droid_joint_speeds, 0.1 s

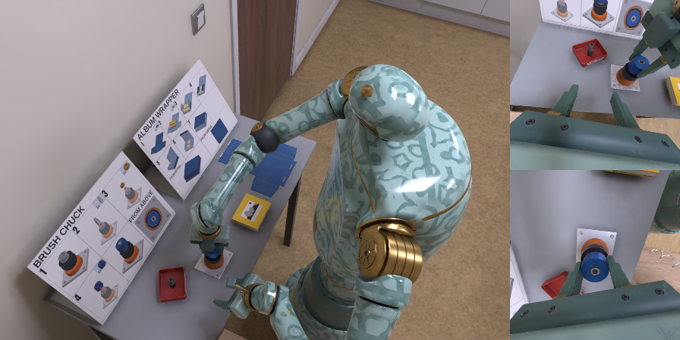R joints 57 1 -78 67 85 -102 8, 446 25 879, -1 0 -100, -100 6 1, 43. L joints 26 56 -68 124 19 -54 -112, 393 171 912, 63 -33 -70, -47 -88 -1, 60. Torso joints 429. Base. Camera 299 652 2137, 2 -60 -80, -100 -4 1

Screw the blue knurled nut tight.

[-0.03, -0.03, 0.06, -0.03, -0.03, -0.07, 2.06, 0.70, 0.00, 0.00, 0.00, 0.00, 0.00, 0.00, 0.00, 0.46, 0.000, 0.000, 0.000, 0.00]
